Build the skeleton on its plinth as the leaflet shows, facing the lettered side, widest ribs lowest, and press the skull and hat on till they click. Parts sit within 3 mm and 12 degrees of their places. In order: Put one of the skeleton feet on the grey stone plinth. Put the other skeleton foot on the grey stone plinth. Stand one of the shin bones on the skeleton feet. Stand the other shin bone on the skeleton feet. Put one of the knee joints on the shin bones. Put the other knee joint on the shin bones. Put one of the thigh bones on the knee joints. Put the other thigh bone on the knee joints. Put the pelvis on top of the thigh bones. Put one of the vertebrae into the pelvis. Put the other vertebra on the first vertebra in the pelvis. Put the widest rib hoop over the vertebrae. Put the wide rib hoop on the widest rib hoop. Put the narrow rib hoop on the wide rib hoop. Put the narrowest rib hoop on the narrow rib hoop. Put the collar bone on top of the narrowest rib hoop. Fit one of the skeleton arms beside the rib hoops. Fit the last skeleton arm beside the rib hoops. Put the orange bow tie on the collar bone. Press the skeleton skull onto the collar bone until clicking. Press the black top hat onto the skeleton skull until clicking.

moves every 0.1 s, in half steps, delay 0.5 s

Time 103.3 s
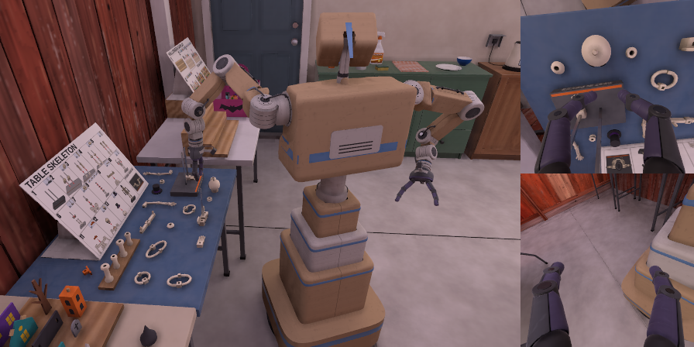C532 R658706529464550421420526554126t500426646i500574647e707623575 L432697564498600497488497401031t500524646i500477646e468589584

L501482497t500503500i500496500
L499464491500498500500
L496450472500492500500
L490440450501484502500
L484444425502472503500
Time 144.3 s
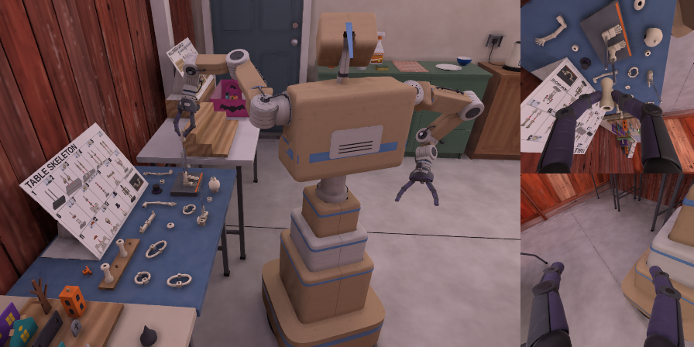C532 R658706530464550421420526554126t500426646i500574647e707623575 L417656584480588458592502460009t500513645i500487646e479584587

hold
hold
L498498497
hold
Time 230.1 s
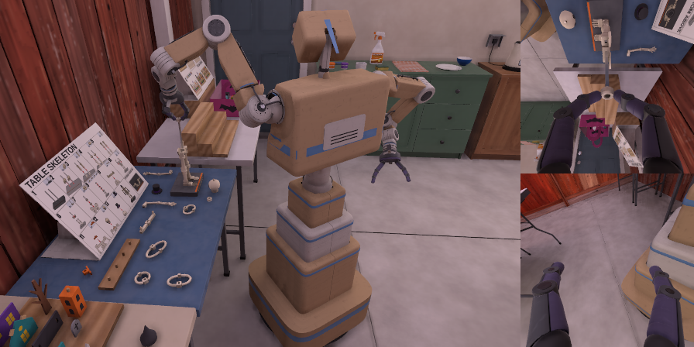C532 R644706569485550415409526532126t500426646i500574647e680623625 L414635576501590543400500502016t500517646i500484646e464550554

L498528497
L500544496
L501552497503500501500
L499556498
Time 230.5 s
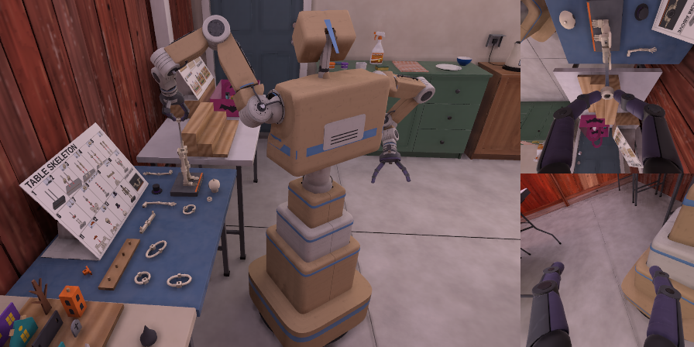C532 R644706569485550415409526532126t500426646i500574647e680623625 L415635576501590543400500502016t500517646i500484646e464550555

L501556497
L501558497
L501554497
L501548497
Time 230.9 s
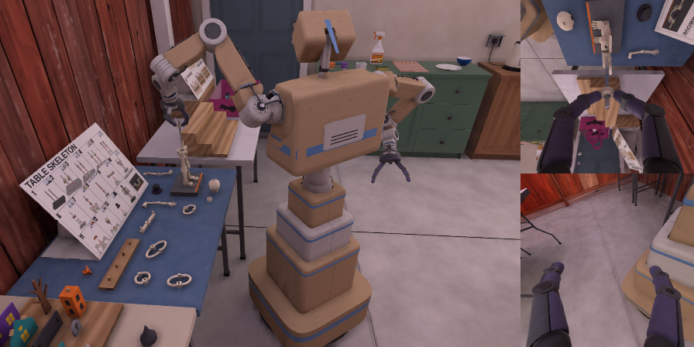C532 R644706569485550415409526532126t500426646i500574647e680623625 L414643576502590544400501502016t500517646i500484646e461553556

L501540497e482522504
L501528497
L501518497
L501512497
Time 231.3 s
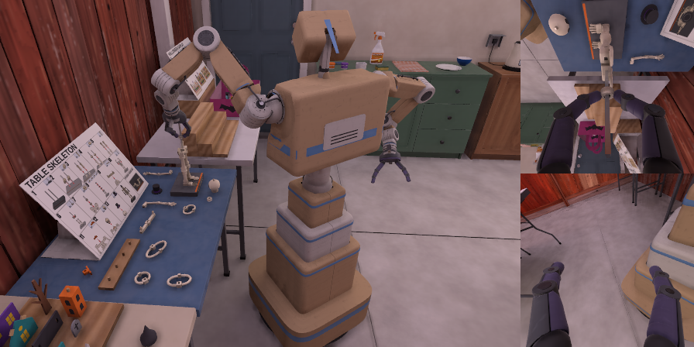C532 R644706569485550415409526532126t500426646i500574647e680623625 L414655576502589545400501502016t500517646i500484646e455559560

L501508497
hold
hold
hold
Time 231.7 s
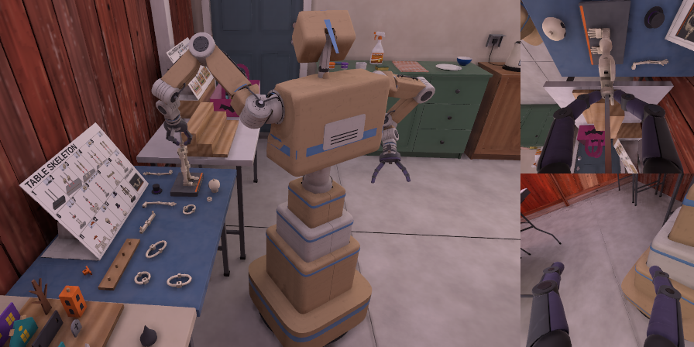C532 R644706569485550415409526532126t500426646i500574647e680623625 L414664576502589545400501502016t500517646i500484646e451565561

Lt500498499i500504499
Lt500499500i500501500
Lt500502500i500498500
Lt500504500i500496500
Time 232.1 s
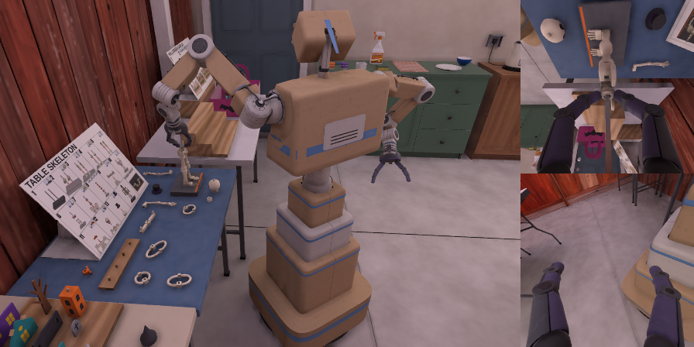C532 R644706569485550415409526532126t500426646i500574647e680623625 L414665576501589545400500502016t500517646i500484646e450566561

Lt500510500i500490500
Lt500508500
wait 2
L501490494
L501478487
L507468474500506500500
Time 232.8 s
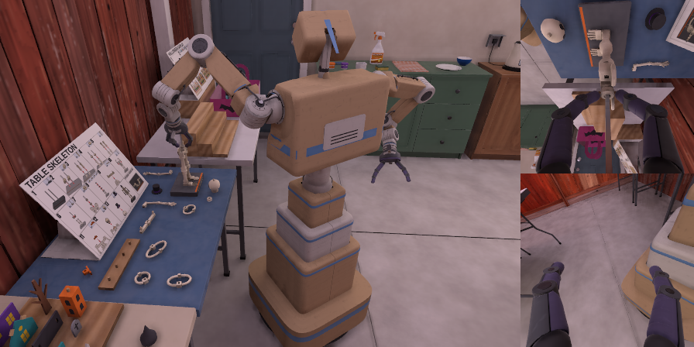C532 R644706569485550415409526532126t500426646i500574647e680623625 L414665576501589545400500502026t500522646i500480647e450566561

L521464461500518500500
L535474450500530500500
L550492440499542498500e491484470
L557522441499550498500e480498472
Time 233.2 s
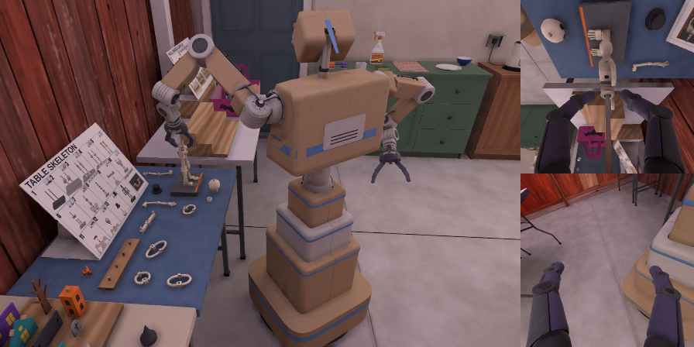C532 R644706569485550415409526532126t500426646i500574647e680623625 L414665576501589545400500502037t500527646i500473647e450566561

L562552445497558499500e469526491
L557574452497560499500
L548582463499558498500
L541590467500556500500
